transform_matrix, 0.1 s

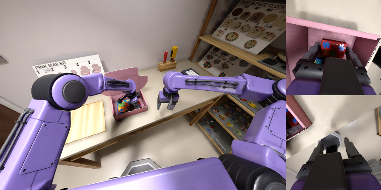R 413 -198 137, 0 0 -100, -13 -99 0, 70. L 539 -37 21, 3 -20 -98, -99 -16 0, 89. Base. Camera 126 -14 622, 63 -11 -77, -17 -99 0
right matrix: 0.992 -0.129 0.005 0.413 -0.129 -0.992 -0.001 -0.198 0.005 0.000 -1.000 0.137; gripper: 0.070
left matrix: 0.154 -0.988 0.033 0.539 -0.967 -0.157 -0.203 -0.037 0.205 -0.001 -0.979 0.021; gripper: 0.089
base: 0.000 0.000 0.000

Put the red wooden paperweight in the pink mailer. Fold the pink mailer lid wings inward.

left matrix: 0.154 -0.988 0.034 0.540 -0.967 -0.158 -0.202 -0.037 0.205 -0.002 -0.979 0.025
